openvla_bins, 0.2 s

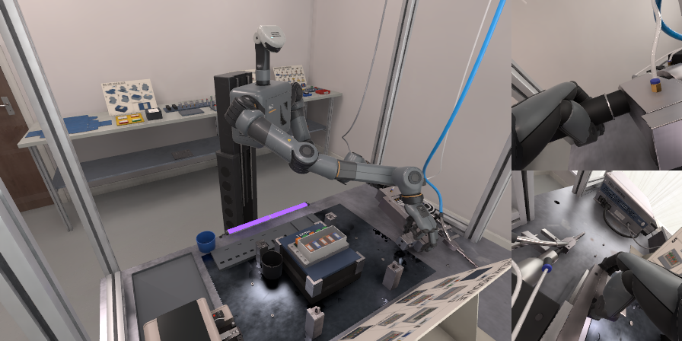R 559 233 910, -3 81 58, 41 54 -73, 61, tips 15 13 124, 28 91 125, 6 90 125, -14 43 56. L 569 70 1173, 38 79 48, -84 51 -18, 0, tips 16 -32 121, 24 -48 123, 6 -47 121, -13 -47 120. Base. Camera 692, -3 -88 -47

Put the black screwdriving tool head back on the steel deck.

130 135 130 118 124 131 123 128 128 128 128 128 128 128 128 128 128 128 128 128 147 137 117 124 131 0 128 128 128 128 128 128 128 128 128 128 128 128 128 128 128
